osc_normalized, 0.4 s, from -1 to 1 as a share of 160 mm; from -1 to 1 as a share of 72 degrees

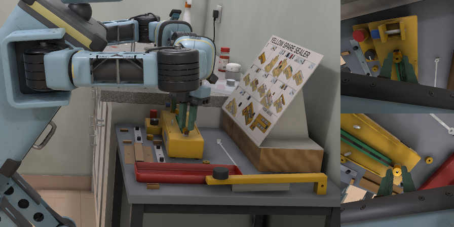R 461 -81 93, 0 0 -100, 73 -69 0, 20. L 462 130 93, 0 0 -100, 93 -37 0, 20. Base. Camera 217 -1636 536, 12 96 -25, 99 -10 9

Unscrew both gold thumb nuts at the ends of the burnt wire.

[-0.005, 0.005, 0.002, -0.001, 0.000, 0.694, 0.81, 0.000, 0.000, 0.000, -0.002, 0.004, 0.696, 0.80, 0.000, 0.000, 0.000]
